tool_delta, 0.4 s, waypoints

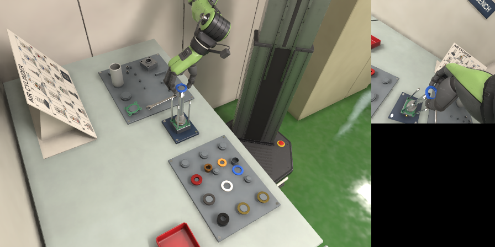R 8 671 714, -1 100 1, -93 0 -36, 34, tips 15 23 124, 24 71 125, 6 72 125, -10 41 62. Base. Camera 881, 2 77 64, 100 -3 0

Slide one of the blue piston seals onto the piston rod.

R501501520499500490485t500504500i500498500m500498500r500499501
